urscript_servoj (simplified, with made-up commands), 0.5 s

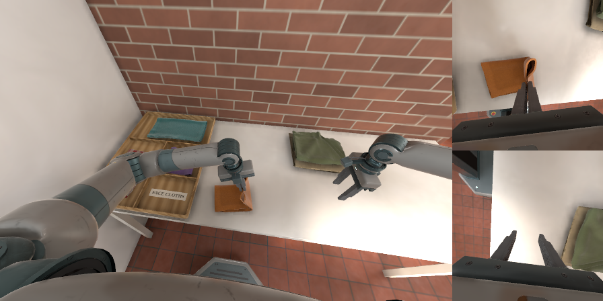R joints 85 67 -109 114 78 -70 -41, 497 -408 961, 0 0 -100, 100 0 0, 60. L joints 50 22 -73 115 54 -90 94, 471 -15 925, 5 -24 -97, 19 -95 24, 4. Torso joints 856. Base. Head 8 50. Camera 132 9 1576, 63 9 -77, 14 -99 0
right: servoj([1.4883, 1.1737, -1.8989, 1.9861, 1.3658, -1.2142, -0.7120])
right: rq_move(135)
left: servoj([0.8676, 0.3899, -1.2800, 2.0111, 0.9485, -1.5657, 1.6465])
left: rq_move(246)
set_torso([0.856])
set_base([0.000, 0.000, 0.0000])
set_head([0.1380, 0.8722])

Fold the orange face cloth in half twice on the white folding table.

right: servoj([1.4880, 1.1738, -1.8992, 1.9847, 1.3656, -1.2136, -0.7132])
left: servoj([0.7447, 0.5684, -1.2532, 2.0556, 0.9037, -1.3537, 1.5217])
left: rq_move(255)
set_base([0.000, 0.000, 0.0001])
